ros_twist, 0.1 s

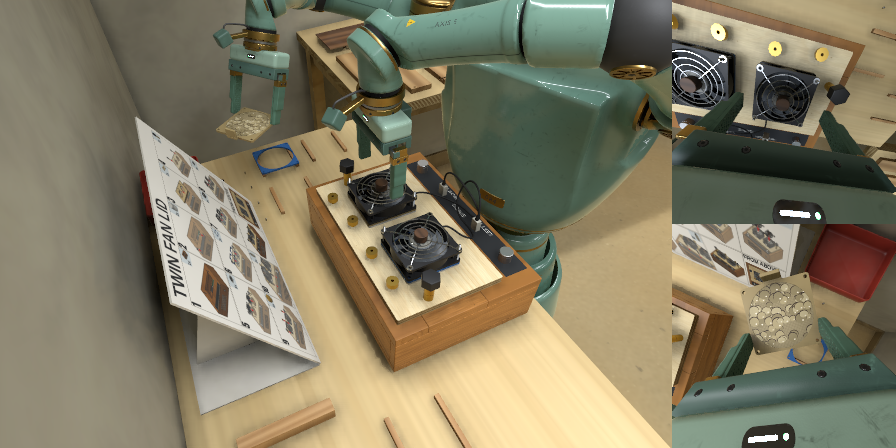R 451 -390 186, 40 13 -91, 29 -96 -1, 91. L 416 -79 188, 0 0 -100, -34 -94 0, 107. Base. Camera 843 323 660, -44 -55 -71, -74 68 -6

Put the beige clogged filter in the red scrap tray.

right_twist: {linear: {x: 0.186, y: -0.156, z: -0.098}, angular: {x: 0.00, y: -0.05, z: -0.89}}
right_gripper: {position: 0.081}
left_twist: {linear: {x: -0.003, y: 0.001, z: -0.005}, angular: {x: 0.00, y: 0.00, z: 0.00}}
left_gripper: {position: 0.107}
cmd_vel: {linear: {x: 0.000, y: 0.000}, angular: {z: 0.00}}
